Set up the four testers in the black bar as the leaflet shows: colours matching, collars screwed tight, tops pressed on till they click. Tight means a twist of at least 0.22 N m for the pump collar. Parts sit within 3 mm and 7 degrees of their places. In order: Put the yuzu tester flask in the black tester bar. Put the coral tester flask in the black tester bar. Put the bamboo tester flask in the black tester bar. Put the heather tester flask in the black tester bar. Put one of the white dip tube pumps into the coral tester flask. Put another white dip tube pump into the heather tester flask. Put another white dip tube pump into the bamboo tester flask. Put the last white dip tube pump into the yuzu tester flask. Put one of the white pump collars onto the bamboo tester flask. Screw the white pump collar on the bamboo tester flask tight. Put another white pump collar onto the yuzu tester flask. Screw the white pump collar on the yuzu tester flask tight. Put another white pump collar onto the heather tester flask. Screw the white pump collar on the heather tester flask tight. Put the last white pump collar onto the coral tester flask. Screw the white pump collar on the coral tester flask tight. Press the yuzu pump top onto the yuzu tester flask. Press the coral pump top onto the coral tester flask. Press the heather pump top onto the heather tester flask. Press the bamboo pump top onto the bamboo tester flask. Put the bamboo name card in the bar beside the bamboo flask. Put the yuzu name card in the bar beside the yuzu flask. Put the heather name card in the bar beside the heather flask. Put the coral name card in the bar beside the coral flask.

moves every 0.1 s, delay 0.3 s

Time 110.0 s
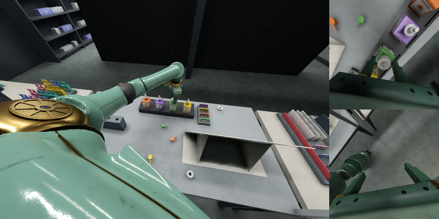C549 R636553167500600500577500436110e610517232 L516629382500600501478499597048e457577338 E539549

L500499500500477500500
L500499499501456500500
L499500499501447500500
L499500500501445500500
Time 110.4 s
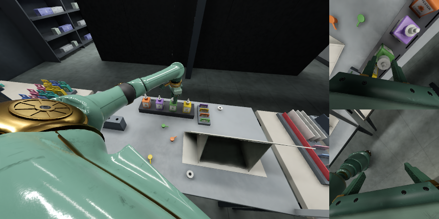C549 R636553167500600500577500436110e610517232 L516629382500600501471499596042e457577338 E539549

L499499500500445500500
L500499499500446500500
L500499500501446500500
L500499500501445500500
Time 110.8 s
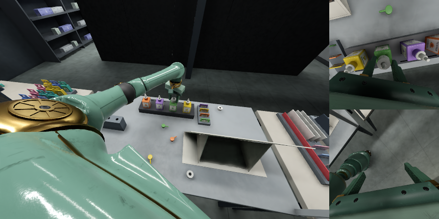C549 R636553167500600500577500436110e610517232 L516629382499600501412499547042e457576338 E539549

L500500499500445500500
L500500499500445500500
L499500500500445501500
L499499500500445501500
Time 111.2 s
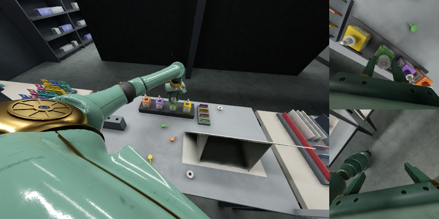C549 R636553167500600500577500436110e610517232 L516629382499600501402499478042e457576338 E539549

L500499499501446500500
L500499499501445500500
L499500500500445500500
L500500500500445500500
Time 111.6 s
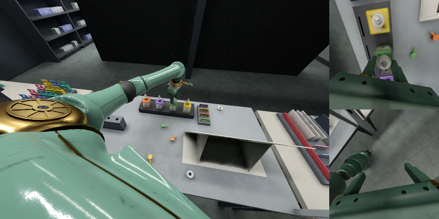C549 R636553167500600500577500436110e610517232 L516629382499600499459499409042e458575339 E539549

L500500500501445500500
L500499500501445500500
L500499499500445500500
L500499499500445500500
